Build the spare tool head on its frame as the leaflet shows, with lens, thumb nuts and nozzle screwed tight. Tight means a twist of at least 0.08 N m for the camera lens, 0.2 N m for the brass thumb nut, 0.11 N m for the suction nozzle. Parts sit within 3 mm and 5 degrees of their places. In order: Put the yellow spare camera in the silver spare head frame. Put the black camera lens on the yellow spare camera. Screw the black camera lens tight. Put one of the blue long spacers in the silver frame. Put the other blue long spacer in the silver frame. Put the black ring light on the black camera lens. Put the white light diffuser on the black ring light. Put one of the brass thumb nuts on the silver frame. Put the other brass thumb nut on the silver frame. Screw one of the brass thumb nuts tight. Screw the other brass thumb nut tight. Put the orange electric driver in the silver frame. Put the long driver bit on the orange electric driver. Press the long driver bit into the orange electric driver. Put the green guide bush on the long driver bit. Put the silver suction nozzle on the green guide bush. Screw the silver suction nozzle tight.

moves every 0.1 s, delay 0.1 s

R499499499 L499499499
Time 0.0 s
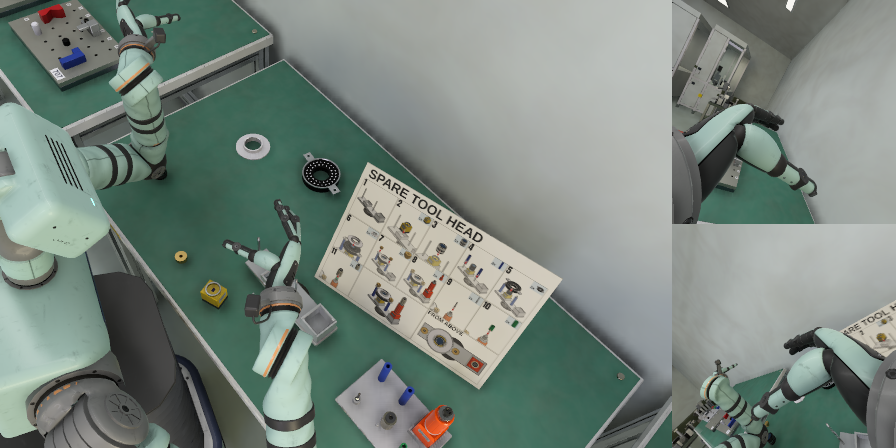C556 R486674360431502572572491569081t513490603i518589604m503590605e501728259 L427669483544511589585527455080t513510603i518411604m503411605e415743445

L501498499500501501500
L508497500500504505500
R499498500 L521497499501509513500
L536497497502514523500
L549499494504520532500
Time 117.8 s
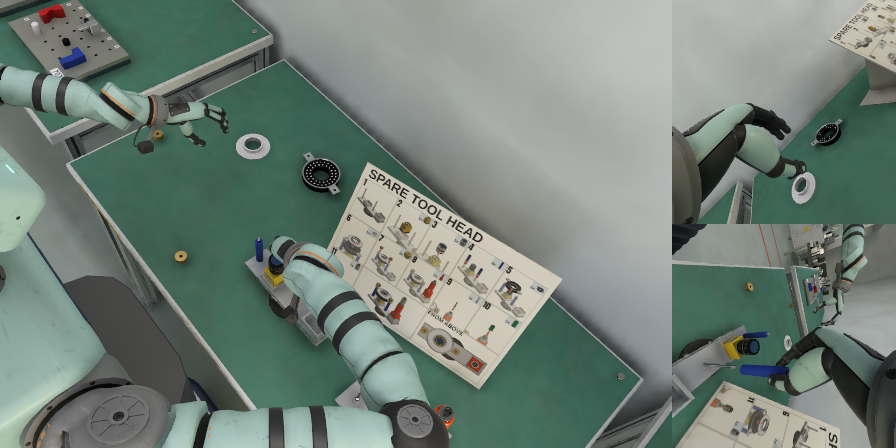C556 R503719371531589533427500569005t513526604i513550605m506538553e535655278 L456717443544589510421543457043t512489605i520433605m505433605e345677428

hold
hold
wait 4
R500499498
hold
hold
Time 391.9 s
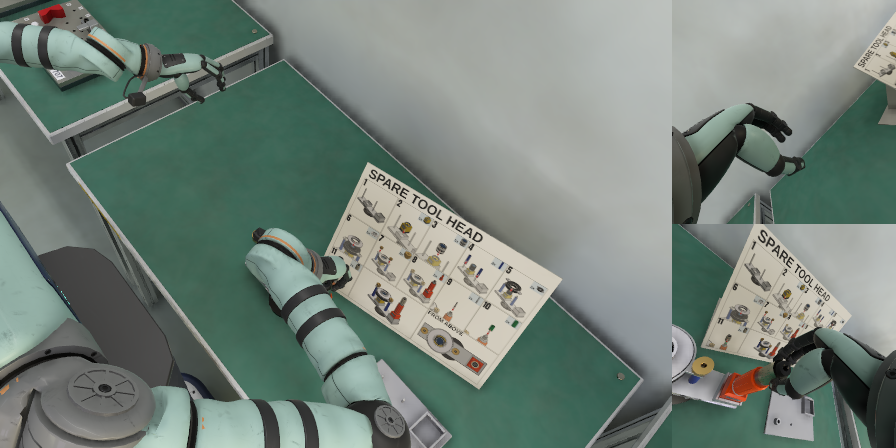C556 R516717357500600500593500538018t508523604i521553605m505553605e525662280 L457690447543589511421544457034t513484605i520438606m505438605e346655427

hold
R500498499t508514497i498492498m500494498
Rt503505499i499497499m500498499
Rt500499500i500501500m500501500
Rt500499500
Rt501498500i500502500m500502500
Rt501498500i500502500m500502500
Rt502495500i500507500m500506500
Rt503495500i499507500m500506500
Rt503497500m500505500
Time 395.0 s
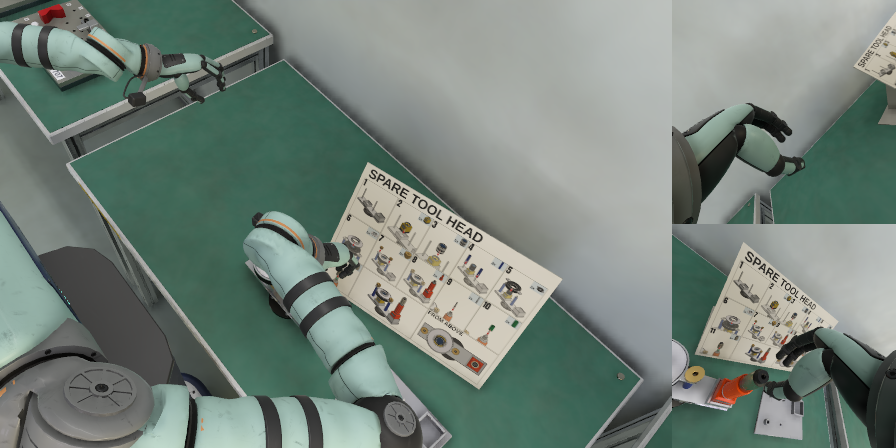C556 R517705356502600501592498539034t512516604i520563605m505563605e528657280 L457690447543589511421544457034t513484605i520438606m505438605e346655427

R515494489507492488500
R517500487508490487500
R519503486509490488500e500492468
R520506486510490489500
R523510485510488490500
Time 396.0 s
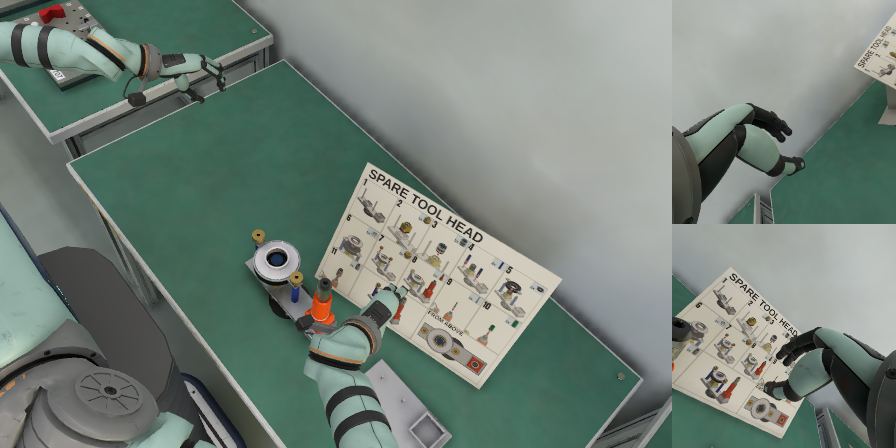C556 R543712344524589538562456565034t512516604i520563605m505563605e526648248 L457690446543589511421544457034t513484605i520438606m505438605e346655427

R517511490501491502500e497499492
R511506493501495501500e498500495
R505502496
hold
R499498500500500500500
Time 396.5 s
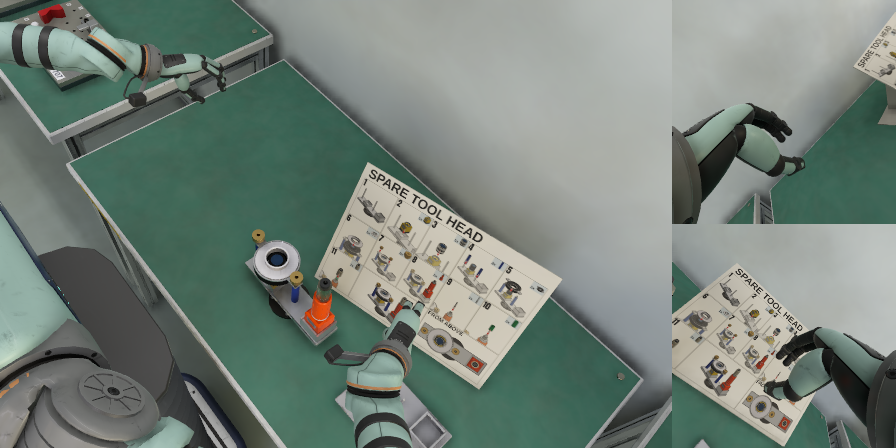C556 R549717340517589542554456572034t512516604i520563605m505563605e525647244 L457690446543589511421544457034t513484605i520438606m505438605e346655427

hold
hold
hold
hold
hold
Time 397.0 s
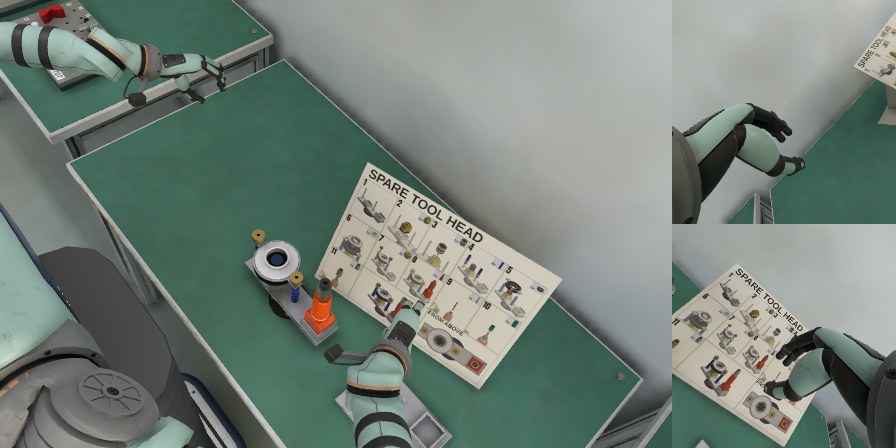C556 R549717340517589542554456572034t512516604i520563605m505563605e525647244 L457690446543589511421544457034t513484605i520438606m505438605e346655427

R499499499
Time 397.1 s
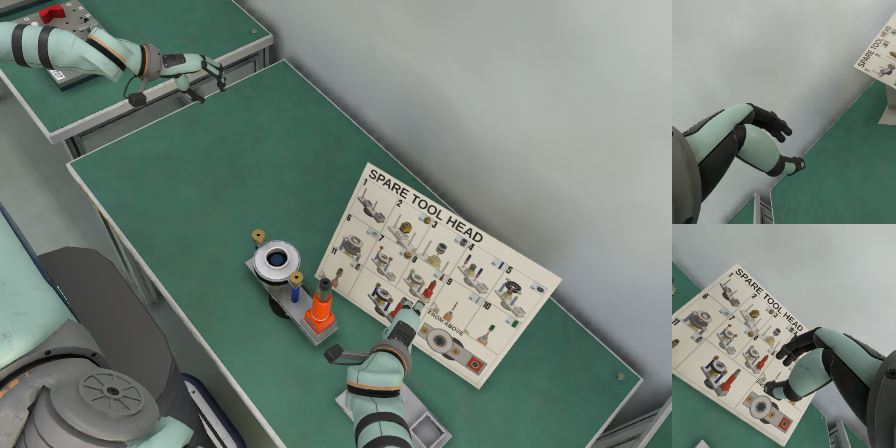C556 R549717340517589542554456572034t512516604i520563605m505563605e525647244 L457690446543589511421544457034t513484605i520438606m505438605e346655427

done
